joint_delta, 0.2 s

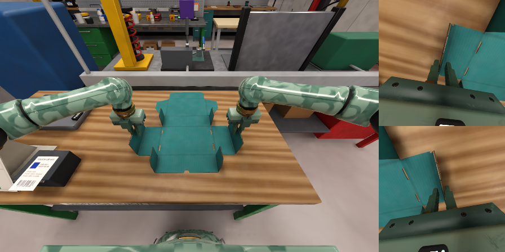R joints 95 41 -98 97 115 -98 86, 502 -205 66, 0 -2 -100, 1 -100 2, 16. L joints 85 45 -85 100 114 -107 89, 494 230 66, 0 2 -100, 1 -100 -2, 16. Torso joints 323. Base. Head 0 48. Camera 150 0 497, 66 0 -75, 0 -100 0

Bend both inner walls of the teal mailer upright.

R502490497497500497509500 L503490495498500496511499 B500500500
